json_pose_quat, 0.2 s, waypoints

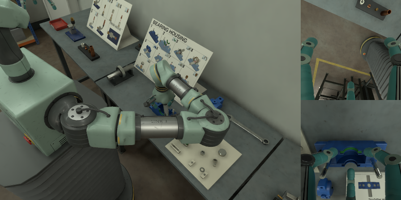R 418 -243 61, 12 -2 -99, 66 75 6, 57, tips 0 -40 146, 34 19 147, -27 16 145. L 379 555 324, 0 0 -100, 65 -76 0, 142, tips 0 82 147, 71 -41 147, -71 -41 147. Base. Camera -93 -565 792, 52 41 -75, 62 -78 0
{"right": {"position": [0.418, -0.243, 0.061], "rotation": [0.060, 0.354, 0.933, 0.011], "gripper": 0.057, "thumb": [0.000, -0.040, 0.146], "index": [0.034, 0.019, 0.147], "middle": [-0.027, 0.016, 0.145]}, "left": {"position": [0.379, 0.555, 0.324], "rotation": [0.001, 0.938, 0.346, -0.001], "gripper": 0.142, "thumb": [0.000, 0.082, 0.147], "index": [0.071, -0.041, 0.147], "middle": [-0.071, -0.041, 0.147]}, "base": [0.000, 0.000, 0.000]}

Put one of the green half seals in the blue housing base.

{"right": {"position": [0.417, -0.246, 0.100], "rotation": [0.057, 0.313, 0.948, 0.010], "gripper": 0.067, "thumb": [0.000, -0.041, 0.146], "index": [0.038, 0.021, 0.147], "middle": [-0.034, 0.020, 0.146]}}
